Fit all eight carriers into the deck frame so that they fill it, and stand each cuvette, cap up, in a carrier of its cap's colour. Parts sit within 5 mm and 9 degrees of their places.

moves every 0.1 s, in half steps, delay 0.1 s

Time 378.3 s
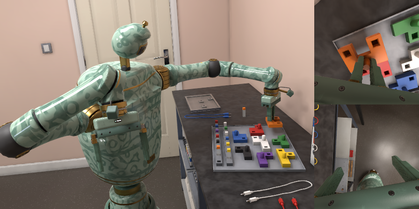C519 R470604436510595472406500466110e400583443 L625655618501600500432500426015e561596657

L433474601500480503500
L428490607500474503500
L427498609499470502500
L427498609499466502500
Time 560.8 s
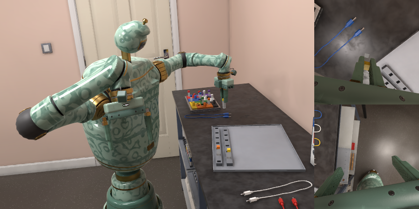C519 R472604465511595472407500464110e402583470 L578648669500600499551499414013e524598718

L457500629502452501500e392524539
L450502628503450500500e390526529
L444502623502448501500e394520519
L439500622502446501500e393508513
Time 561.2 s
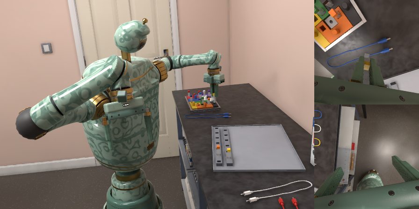C519 R472604465511595472407500464110e402583470 L567648695501600499578499437013e502603724

L435500621502444501500e401506504
L431500620502442501500e403504498
L431500613502444501500e417498495
L435498605502446501500e430496492
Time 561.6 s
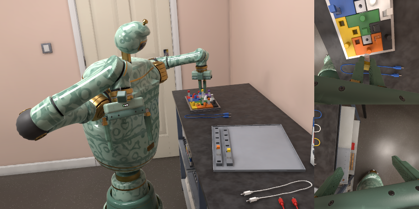C519 R472604465511595472407500464110e402583470 L553648719500600499596499472013e482604724

L440502594503450503500e444498491
L449508575502458501500e455502490
L468514549502472501500e474506493
L481520531502482501500
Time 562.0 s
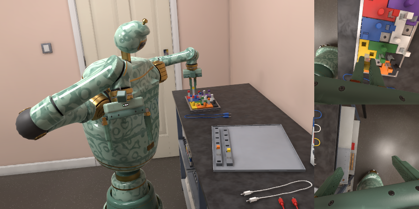C519 R472604465511595472407500464110e402583470 L542650734500600499600500502013e472604722

L491516513
L496508505501498498500
hold
hold
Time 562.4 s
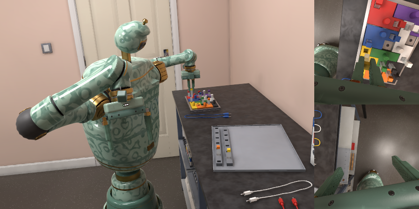C519 R472604465511595472407500464110e402583470 L541652736500600500600500505013e471606721

hold
L498510499
L497520497
L497532497
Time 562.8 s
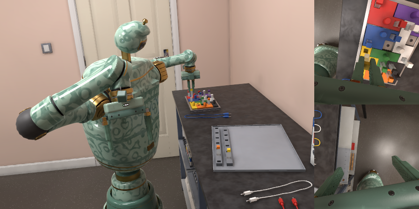C519 R472604465511595472407500464110e402583470 L541654736500600500600500506013e471607721

L498540499e500532494
L500544500e500534494
L500542500e504534493
L500530500
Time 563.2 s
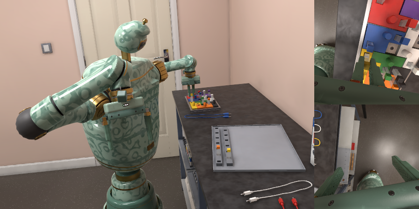C519 R472604465511595472407500464110e402583470 L541663736500600500600500505013e471613720

L500518500
hold
L500502500
hold
